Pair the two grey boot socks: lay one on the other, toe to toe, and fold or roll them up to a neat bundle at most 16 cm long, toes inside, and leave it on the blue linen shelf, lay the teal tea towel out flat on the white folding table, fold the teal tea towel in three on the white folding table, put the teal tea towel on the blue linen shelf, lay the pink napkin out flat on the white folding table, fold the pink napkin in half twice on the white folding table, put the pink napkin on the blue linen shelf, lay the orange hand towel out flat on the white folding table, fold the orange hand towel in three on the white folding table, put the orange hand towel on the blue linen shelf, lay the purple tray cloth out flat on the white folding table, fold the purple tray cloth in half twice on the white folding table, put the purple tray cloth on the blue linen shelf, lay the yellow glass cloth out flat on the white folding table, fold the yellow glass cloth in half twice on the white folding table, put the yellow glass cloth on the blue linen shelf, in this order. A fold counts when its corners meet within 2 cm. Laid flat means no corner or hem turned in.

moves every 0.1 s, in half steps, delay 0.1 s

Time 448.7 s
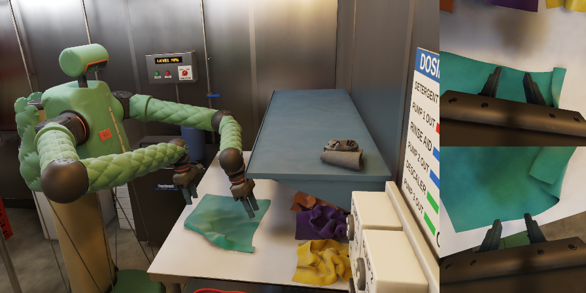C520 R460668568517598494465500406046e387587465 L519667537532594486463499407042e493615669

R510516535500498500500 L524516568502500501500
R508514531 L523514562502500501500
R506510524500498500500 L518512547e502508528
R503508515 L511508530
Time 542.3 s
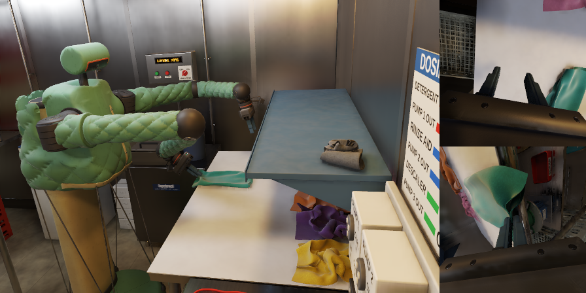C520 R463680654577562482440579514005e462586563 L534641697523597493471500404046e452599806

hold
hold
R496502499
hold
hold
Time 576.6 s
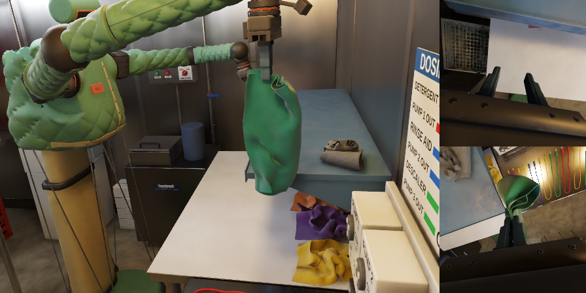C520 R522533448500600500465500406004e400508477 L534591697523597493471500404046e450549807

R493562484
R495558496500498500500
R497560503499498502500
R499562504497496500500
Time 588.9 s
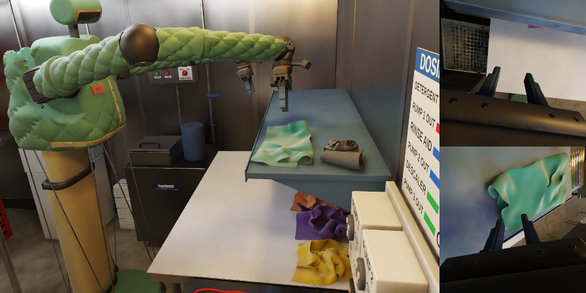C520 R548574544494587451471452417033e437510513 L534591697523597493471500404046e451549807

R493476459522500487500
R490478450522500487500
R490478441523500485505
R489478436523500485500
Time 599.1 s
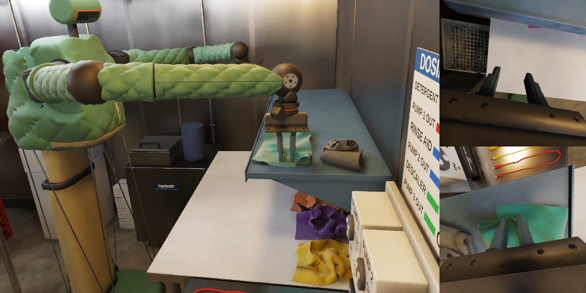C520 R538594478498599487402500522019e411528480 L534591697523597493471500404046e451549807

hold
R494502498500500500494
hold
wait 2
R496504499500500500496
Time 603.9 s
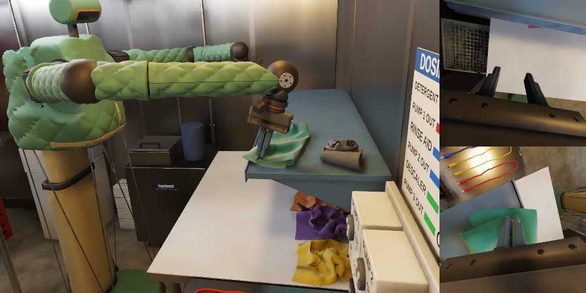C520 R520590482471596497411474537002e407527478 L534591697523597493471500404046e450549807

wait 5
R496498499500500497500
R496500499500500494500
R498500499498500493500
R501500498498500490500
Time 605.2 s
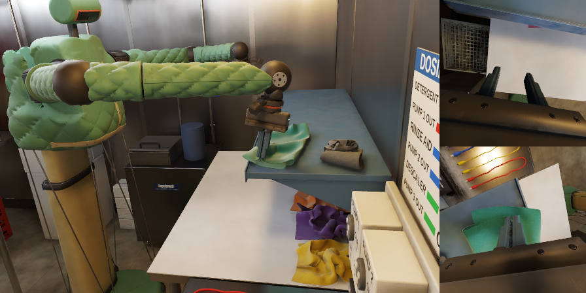C520 R521591482481598493408485537002e403527475 L534591697523597493471500404046e450549807

R498502499498500490500
R498500499498500493500
hold
R497498500
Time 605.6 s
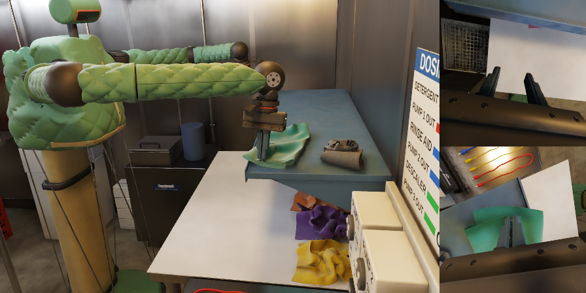C520 R521591482488599491407492536002e400527473 L534591697523597493471500404046e450549807

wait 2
R496498499
hold
R496500499
R496502499
hold
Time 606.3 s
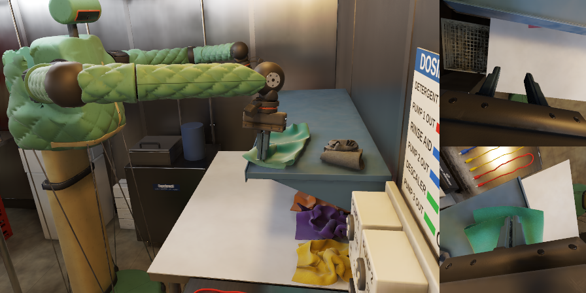C520 R521592482488599490407492536002e400528473 L534591697523597493471500404046e450549807

R496500499
R496500499
R496500499
R497500497
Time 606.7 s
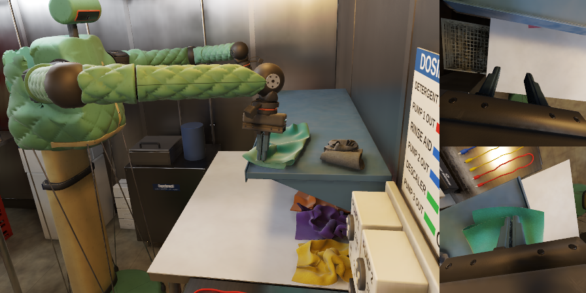C520 R521593482488599490407492536002e400528473 L534591697523597493471500404046e450549807

R498500499
R501500498
R504500498500498500500
R505502497500496500500
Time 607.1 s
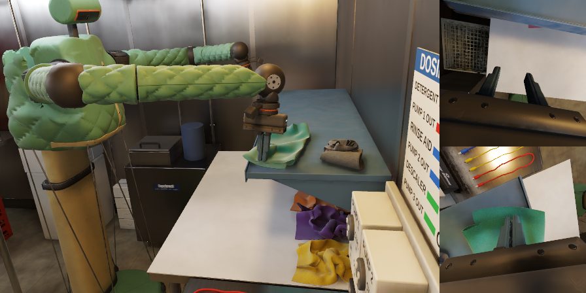C520 R521593482488599490407492536002e400528473 L534591697523597493471500404046e450549807

R507502498498496499500
R508500497498496499500
R510500498501496498500
R513502498501494498500
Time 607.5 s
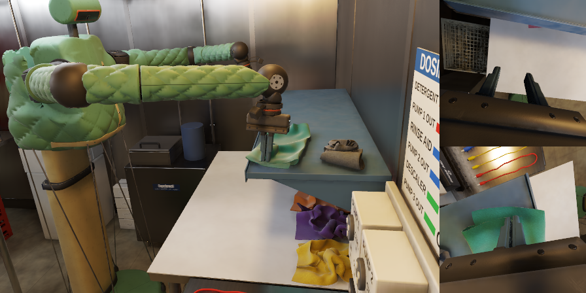C520 R524593481488599490406492533002e402528474 L534591697523597493471500404046e450549807

R514500496500494500500
R514500496500494500500
R513502498
R513502498498496499500
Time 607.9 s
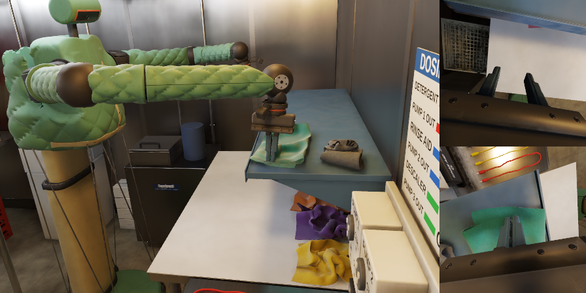C520 R527594481489599490405492529002e405529476 L534591697523597493471500404046e451549807

R513500498498494499500
R513500498500494500500
R511500496500496500500
R508500497500496500500
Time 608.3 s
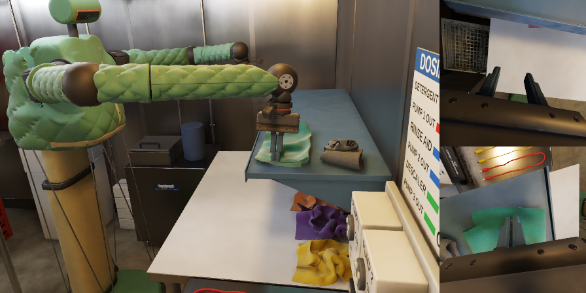C520 R531593481489599489404492526002e408529478 L534591697523597493471500404046e451549807

R505500497500496500500
R505500497
R503500497500498497500
hold
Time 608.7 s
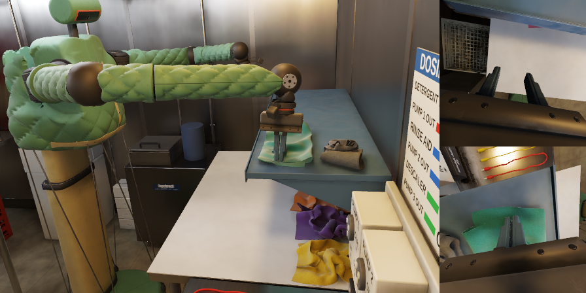C520 R533593481489599489403492524002e410529480 L534591697523597493471500404046e451549807

R496500499500498500500
hold
R498500499500500500500
hold
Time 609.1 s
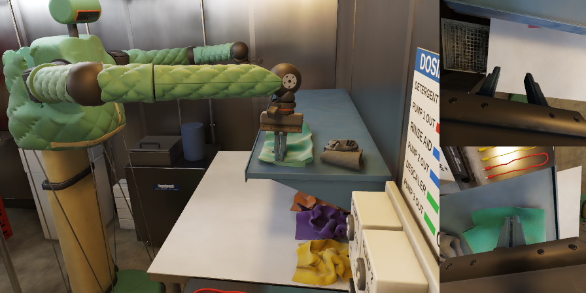C520 R533593481490599489403493523002e410529480 L534591697523597493471500404046e450549807

R496496499
R497492500
R500486500
R502476501
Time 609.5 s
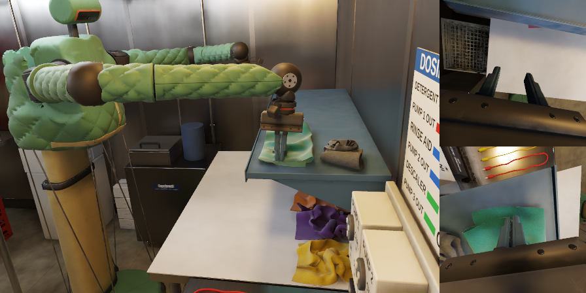C520 R533593481490599489403492523002e410529480 L534591697523597493471500404046e450549807

R502466501
R503460500498500499500
R501462498
R500464500
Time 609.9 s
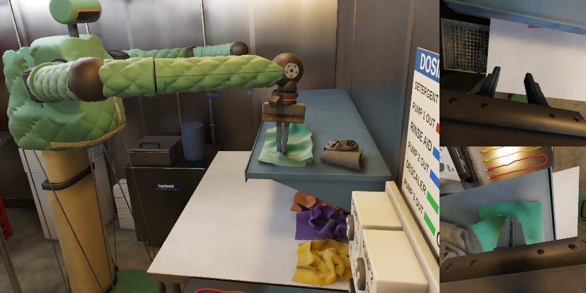C520 R535586481490599488403493523002e411527481 L534591697523597493471500404046e450549807

R499464502
R499458504
R496456505502500501500
R495454506
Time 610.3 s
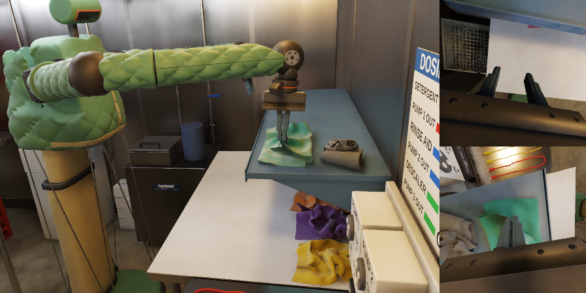C520 R535578482490599488403493523002e412523482 L534591697523597493471500404046e450549807

R495458506500500503500
R493464505500500503500
R490474505502500504500
R487488502500502506500
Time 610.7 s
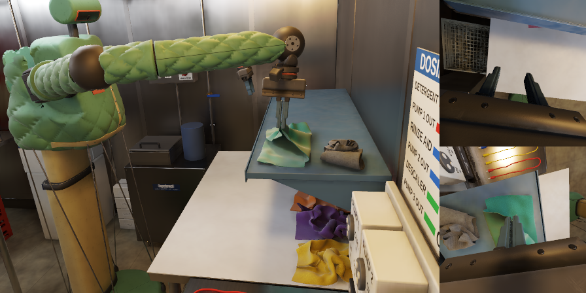C520 R534570483488599489403491523002e412520483 L534591697523597493471500404046e450549807

R482504500501502508500
R470514498502504513500
R464520499504506514500
R465522501505506515500
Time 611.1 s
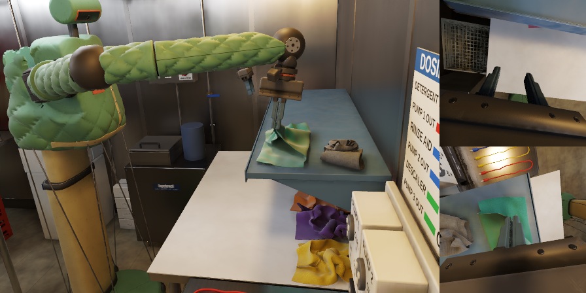C520 R530572484480598490405483526002e412520483 L534591697523597493471500404046e450549807

R469524500504506514500
R471524497504506514500
R475526495505506512500
R477530493504506511500
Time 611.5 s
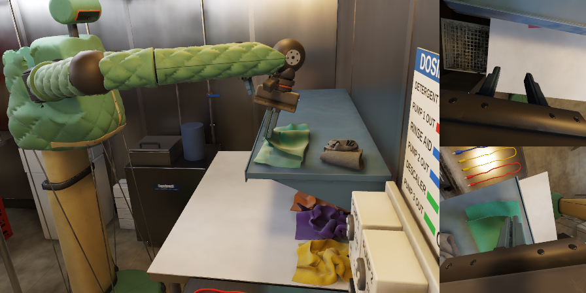C520 R524577484470595495408473529002e412523482 L534591697523597493471500404046e450549807

R480528493502504510500
R482524493502504507500
R485524493502502504500
R490526494e523516517
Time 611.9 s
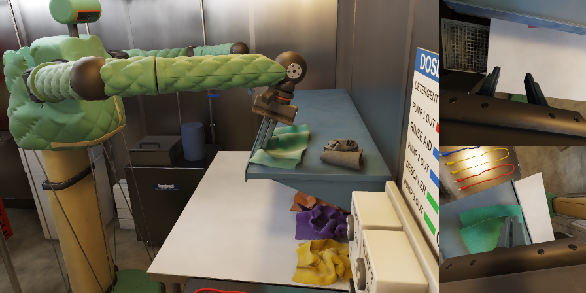C520 R521584483464593497411467532002e412526482 L534591697523597493471500404046e450549807

R493524496
R494518495
R494512495
R495504496
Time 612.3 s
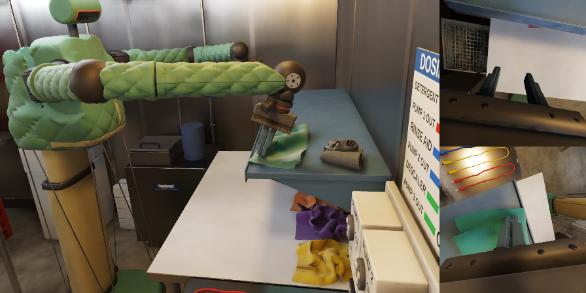C520 R520589482463593497411466531002e412528481 L534591697523597493471500404046e450549807

hold
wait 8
R496498499
R496498499500500500515
R494500498502500501506
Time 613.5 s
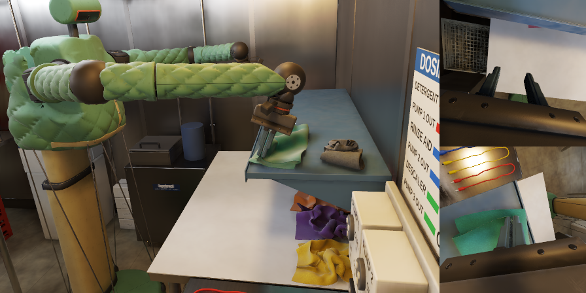C520 R520589482464593497411466531002e412528481 L534591697523597493471500404046e450549807

R494500498502500501508
hold
R493498499500500500509
hold
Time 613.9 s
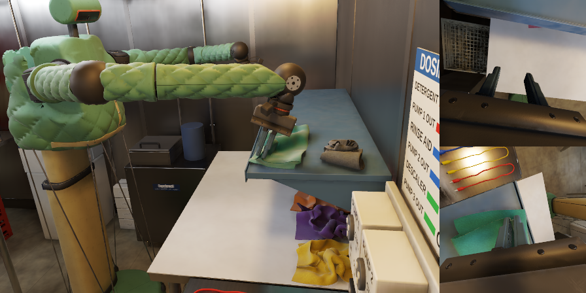C520 R520590481463593498411465531008e412529481 L534591697523597493471500404046e450549807

R494496498500500500505
R497494497
R498492499500500500503
R500492500
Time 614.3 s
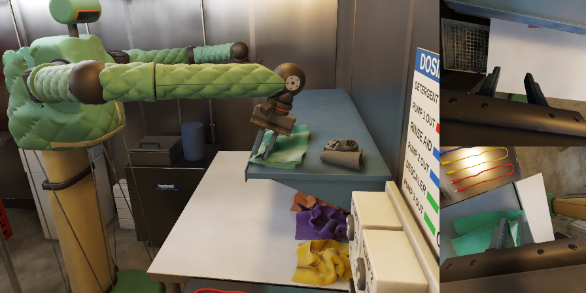C520 R520589481463593498412465531021e411528481 L534591697523597493471500404046e450549807

R501492498
R501488498
R501484498500500497500
R501480498498500496500
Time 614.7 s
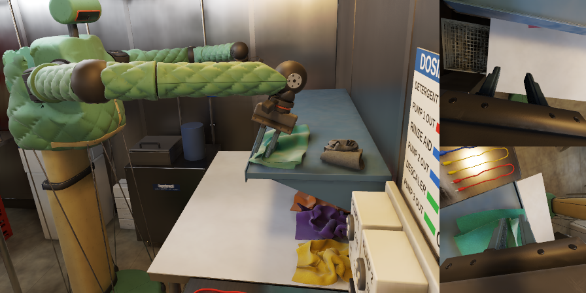C520 R521588481463593498412465531024e412528481 L534591697523597493471500404046e450549807

R500478497498500496505
R501472498498500493500
R504470498498498493500
R506470500498498493500
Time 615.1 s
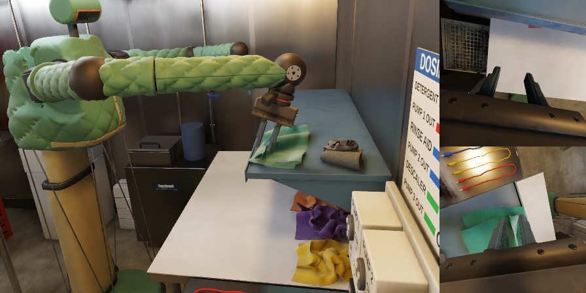C520 R522583481466594497410469532025e411526481 L534591697523597493471500404046e450549807

R507470501499500492500
R509470505498500490500
R509468511498498490500
R514462517499496489500
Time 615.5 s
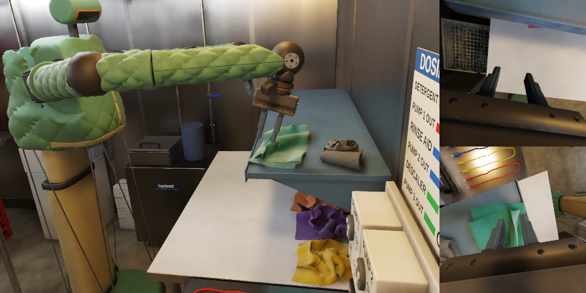C520 R524577482472596495408475531029e411523481 L534591697523597493471500404046e450549807

R517454523499496486500
R519452527500496484500
R519452530501496483500
R519456530500496484500
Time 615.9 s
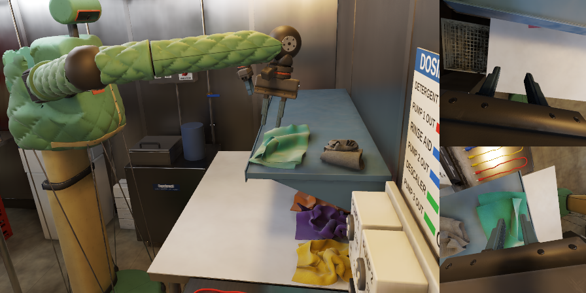C520 R529568487482598493406484529029e410519481 L534591697523597493471500404046e450549807

R518458528500498484504
R516464527502498486500e520488520
R512470520502498488500
R507478516501498490497
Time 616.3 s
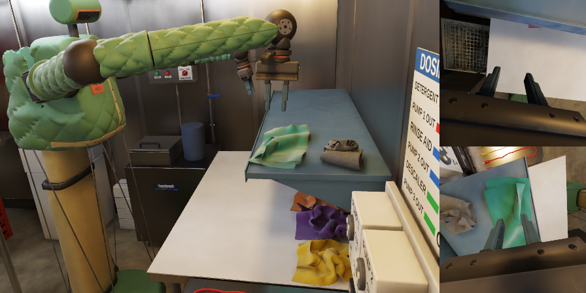C520 R533560493493600494404495527033e410516482 L534591697523597493471500404046e450549807

R505486510
R500492503
hold
R496498499
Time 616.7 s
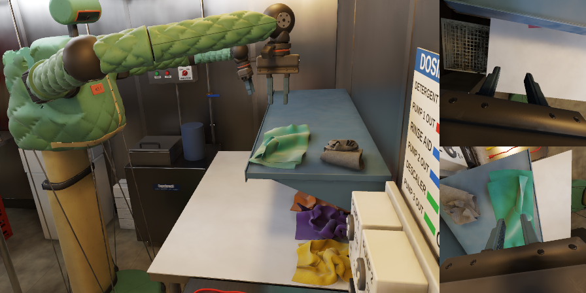C520 R535557496497600494403499526030e410514482 L534591697523597493471500404046e450549807

hold
hold
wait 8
R499496507
R506496518501498498500
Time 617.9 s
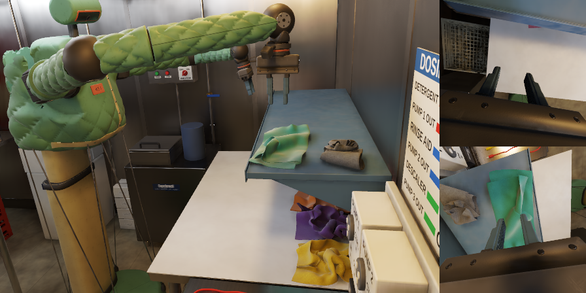C520 R535557496497600494403499526030e410514482 L534591697523597493471500404046e450549807

R514496536
R520494551501498498500
R524494568504498498500
R524496576
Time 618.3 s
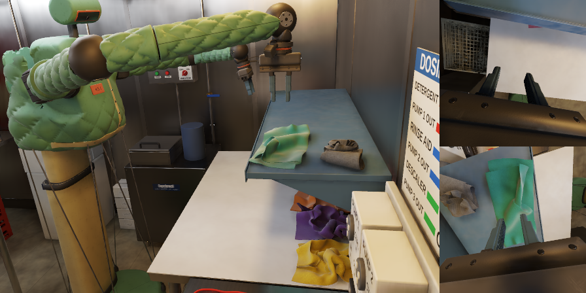C520 R539557504498600495403499524030e414514485 L534591697523597493471500404046e450549807

R526498583504498498500
R526496583
R526494583504498498500
R523492580504498498500
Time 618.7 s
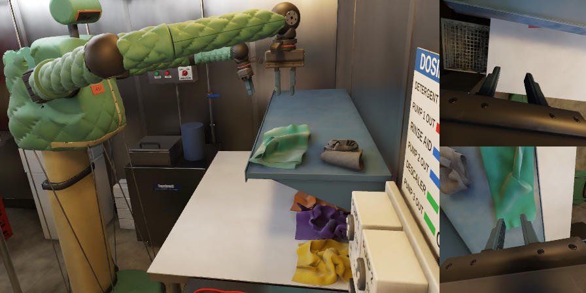C520 R545556521499600497403500523030e421514492 L534591697523597493471500404046e450549807

R520492569504498498500e551500554
R518492560
R512492542501498498500
R505496525
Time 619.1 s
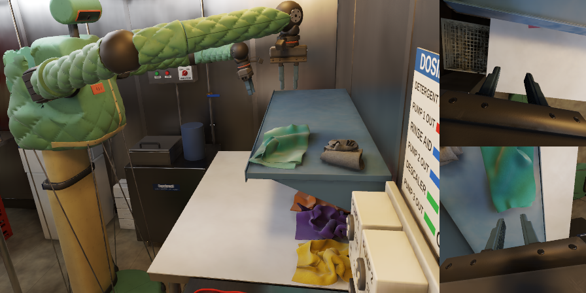C520 R551555538500600499402500522030e428512500 L534591697523597493471500404046e451549807

hold
R499498502501500498500
hold
hold
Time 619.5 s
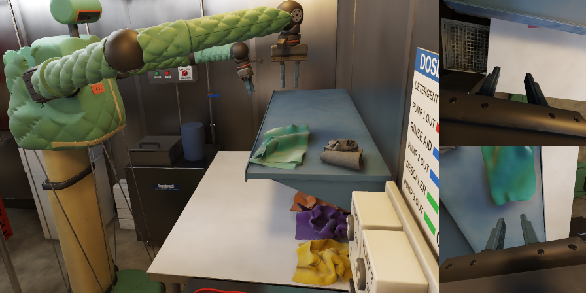C520 R552555541500600500402500521030e430513502 L534591697523597493471500404046e451549807

hold
R494496500
hold
hold
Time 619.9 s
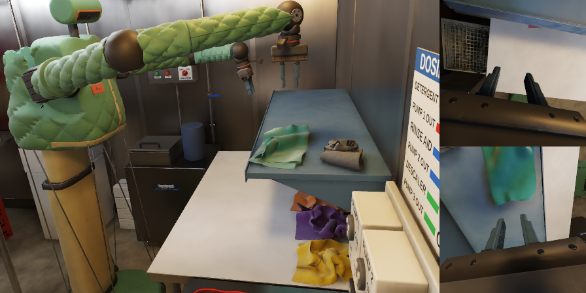C520 R552555541500600500402500521030e430513502 L534591697523597493471500404046e451549807

hold
R495500488 L495484490500504500500
R494502476501500498496 L494468479500510500503
R493506459501500496500 L493450465500516503500
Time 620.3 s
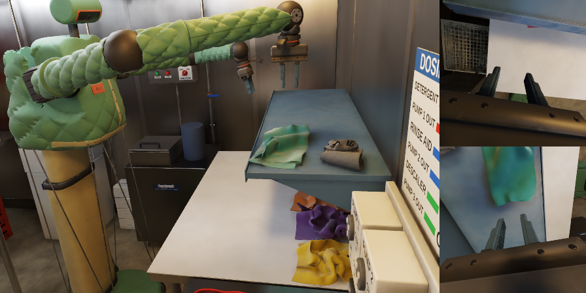C520 R552555540501600500402501522030e429513502 L533589696523597492469500405046e451549806

R490508447501500496493 L492436454502522504500
R489510436501500496500 L493428444502528504495
R489512433501500493497 L494428437502530501500
R489512436501500493500 L495440435502530501500
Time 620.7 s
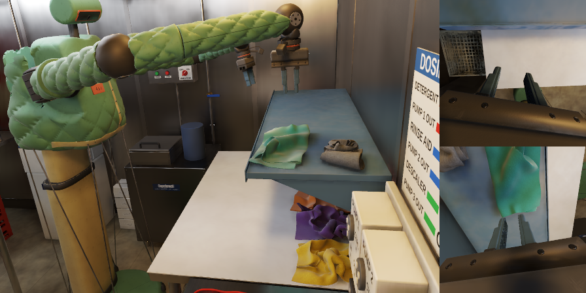C520 R551558528504600501402504522020e425515496 L533576686519598489453500412044e458547801

R489512446500500494500 L495454435502528501500
R489510451500500494500 L495470435500526500500
R489510454498500496497 L497478432500524500500e548490444
R491510453497502495500 L497482426500524500503
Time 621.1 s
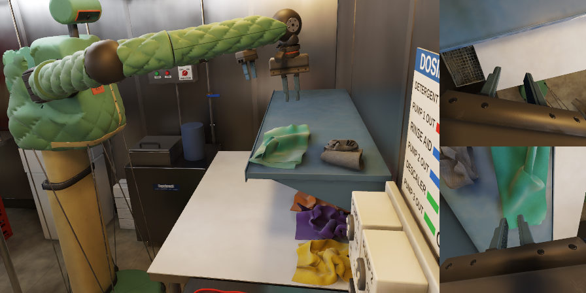C520 R549561516508600501403508521017e420518490 L532568672516598486436500424044e467545791

R492512451498500493500 L496484418500526500500
R492514451500500494500 L497486411500526500495
R492514451498500496500 L499484402498526499500
R492512454497500495500e506510502 L500486398498524499500e555498408
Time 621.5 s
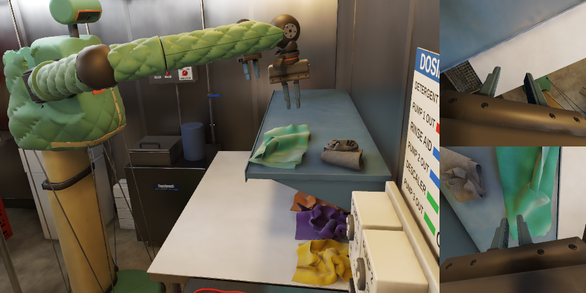C520 R548564506512599499403512522017e415520485 L533565654513598484422500437042e477543778

R491512455497500495497 L501486393500524500500
R491512455498500493507 L501486393500526500500
R493514459500500494505 L501488393498526499500
R493512462498500496500 L502490402498524499500e539496399
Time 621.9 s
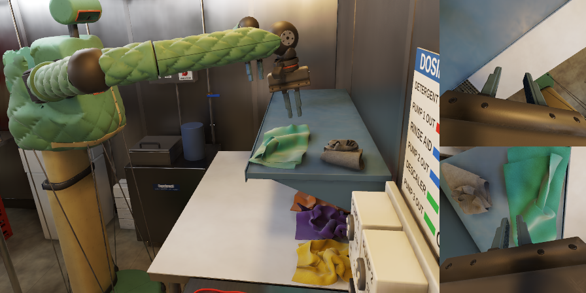C520 R548568496516599498404516521014e411521482 L534563631509598482411500454042e487542759

R493512465498500496500 L504490406500524500500
R495514469498500496500 L503490408498522499500
R496512473498500496500 L503494408498522499500
R495512478498500496500 L504500412498522499500
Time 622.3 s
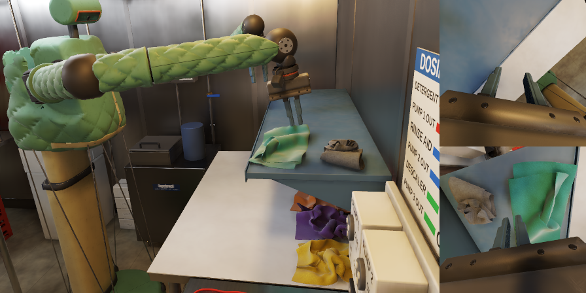C520 R547572488519598497404519521012e408524479 L535562609506598480405500470042e494540740

R494512479498500496497 L504504412500522500500
R497512482 L504510409500522500500e516504395
R499512483500500497500 L504514403498524499500
R500514484498500496500 L503520400498524499500
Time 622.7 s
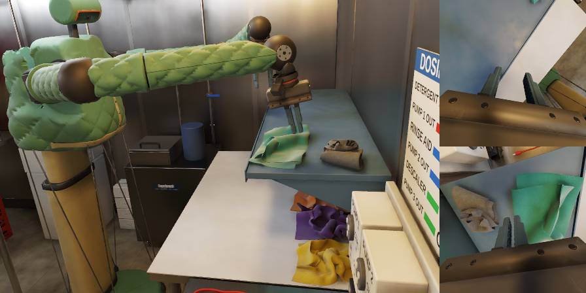C520 R547575483521598496405521521007e406526477 L537564589502598480401499486042e498540721

R500518484 L502526399498524499500
R500516487500500497500 L500528398498522499500e500512379
R500516487500502497493 L502530402498522499500
R498512487 L504530409500520497500
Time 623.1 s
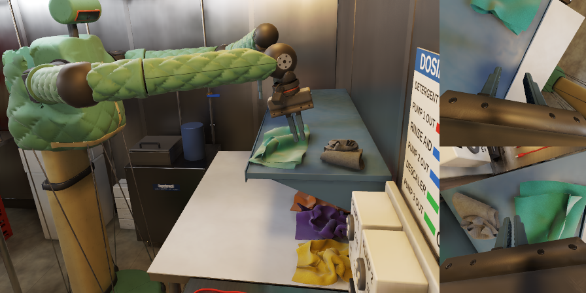C520 R547580479523597496405524521007e405528476 L538570566498598479400499504042e499542699

R499510489498500499500 L505530417500520497500
R498510490 L506524431498516499500
R497510495500500497500 L505518444498514499500
R496506499 L504510464498508499500
